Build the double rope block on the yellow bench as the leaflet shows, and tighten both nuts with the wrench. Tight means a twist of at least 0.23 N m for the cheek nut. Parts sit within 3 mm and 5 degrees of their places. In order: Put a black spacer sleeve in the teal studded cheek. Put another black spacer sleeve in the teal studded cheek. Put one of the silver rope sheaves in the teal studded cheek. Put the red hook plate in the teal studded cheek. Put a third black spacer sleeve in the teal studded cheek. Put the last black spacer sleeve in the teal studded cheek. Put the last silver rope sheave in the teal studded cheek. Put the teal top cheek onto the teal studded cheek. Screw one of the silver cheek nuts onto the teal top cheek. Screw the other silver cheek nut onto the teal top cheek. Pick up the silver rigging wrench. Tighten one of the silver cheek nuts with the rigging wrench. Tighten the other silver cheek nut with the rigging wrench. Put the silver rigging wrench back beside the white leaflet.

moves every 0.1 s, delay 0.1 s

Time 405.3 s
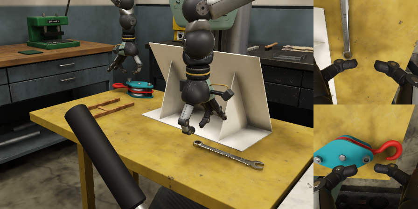C519 R469580588500600501415500553027t500476629i523601631m500522631r477601631e430473638 L530584437504600505433506426028t500524629i523400631m500478631r477397629e588480456

L538506501
L533507500501499499500
L525508500
L519510500500500499500
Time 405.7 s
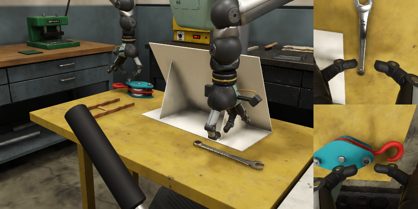C519 R469581588500600501415500553027t500476629i523601631m500522631r477601631e430475638 L546587437505600506433508426028t500524629i523400631m500478631r477397629e602484459

L510510501
L503509501
L500505501
L500501501
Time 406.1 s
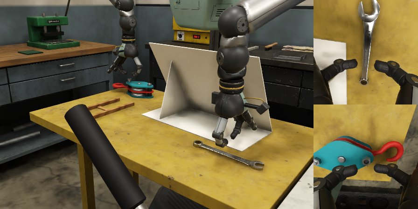C519 R469581588500600500415500553027t500476629i523601631m500522631r477601631e430475638 L550592436506600506433508426028t500524629i523400631m500478631r477397629e604486460

hold
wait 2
L500499502
R500500502 L499498503
R500499503
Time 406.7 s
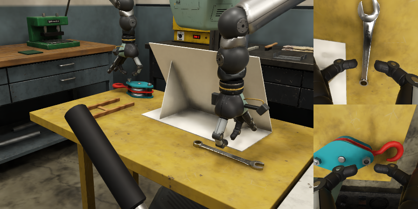C519 R469581588500600500415500553027t500476629i523601631m500522631r477601631e430475638 L550592436505600506433508426028t500524629i523400631m500478631r477397629e604486460

hold
hold
hold
R500502501
R500504501
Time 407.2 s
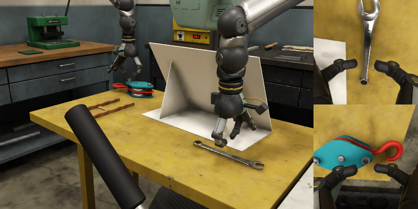C519 R469581588500600500415500553027t500476629i523601631m500522631r477601631e430475639 L549592437505600506433508426028t500524629i523400631m500478631r477397629e604485460

R501506502499500500500
R501507502
R501507502499501500500
R500507501
